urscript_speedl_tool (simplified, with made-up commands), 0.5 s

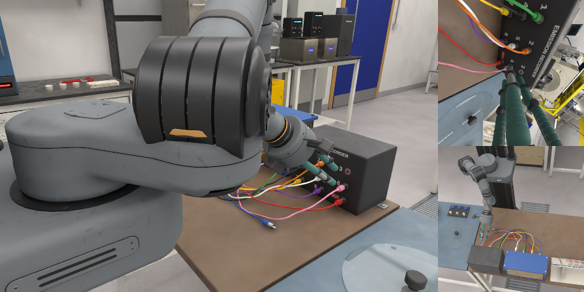R 265 352 693, 69 64 34, -9 -39 92, 28. Base. Camera 473, 0 37 93, 100 0 0

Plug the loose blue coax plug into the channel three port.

speedl(in_tool([0.069, 0.032, -0.128, 0.61, -0.34, 0.60]), a=5)
rq_move(198)
set_base([0.000, 0.000, 0.000])
